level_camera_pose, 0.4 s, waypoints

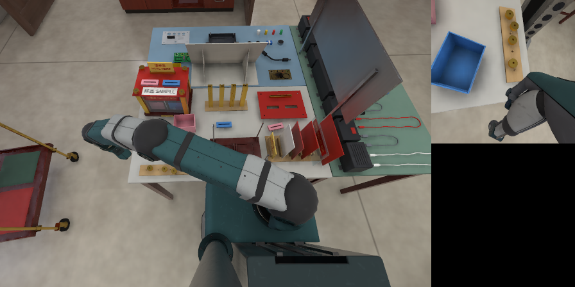R -436 816 335, -42 80 43, 56 60 -57, 0, tips 15 27 123, 20 39 66, 5 40 64. Base. Head 0 66. Camera 1717, 0 91 41, 100 0 0
R391704334458580543556560443000t500500500i500500500m500500500 B500500500 E500500

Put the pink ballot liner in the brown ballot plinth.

Rt500499500 B523498401
